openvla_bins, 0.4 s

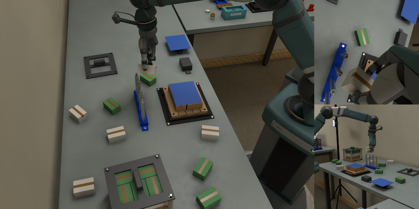R -33 -130 939, -2 99 14, 28 -13 95, 21, tips 15 22 124, 15 71 126, 7 44 63. Base. Camera 769, -1 -69 -72

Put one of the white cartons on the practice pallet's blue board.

182 144 136 138 223 159 16 128 128 128 128 128 128 128 129 128 128 128 128
